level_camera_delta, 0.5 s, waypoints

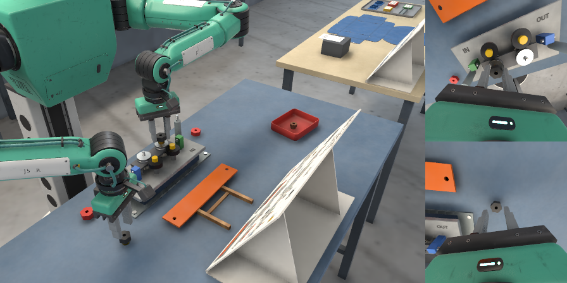R -212 657 600, 0 100 0, -34 0 -94, 36. L -150 598 883, 0 100 -1, -92 0 -40, 28. Base. Camera 713, 0 57 82, 100 1 0

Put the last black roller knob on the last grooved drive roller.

R500500500 L499500501501592499515 B500500500
